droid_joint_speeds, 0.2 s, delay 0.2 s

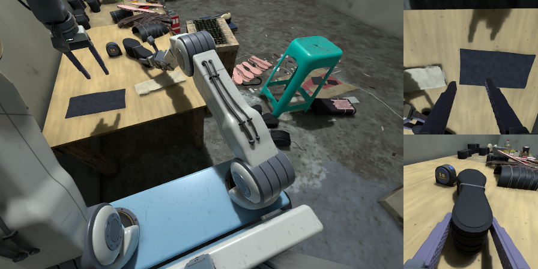R joints -8 63 64 140 21 33, 1046 -14 456, 86 37 -34, 39 -92 0, 61. L joints -3 28 74 -1 71 7, 788 166 577, 12 1 -99, -8 100 0, 50. Torso joints 172. Camera 225 -24 899, 50 -19 -84, -34 -94 0

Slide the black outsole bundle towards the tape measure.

[-0.07, 0.30, -0.63, -1.20, -0.25, 1.25, 0.37, 0.00, 0.00, 0.00, 0.00, 0.00, 0.00, 0.38, 0.000]
